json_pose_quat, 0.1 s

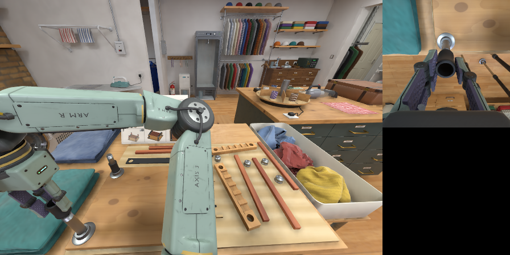R 497 230 196, 0 0 -100, -29 -96 0, 28. Base. Camera 241 -28 511, 81 -26 -52, -31 -95 0
{"arm": {"position": [0.497, 0.230, 0.196], "rotation": [0.001, 0.989, -0.149, 0.002], "gripper": 0.028}, "base": [0.000, 0.000, 0.000]}

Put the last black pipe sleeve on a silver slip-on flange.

{"arm": {"position": [0.498, 0.231, 0.194], "gripper": 0.000}}
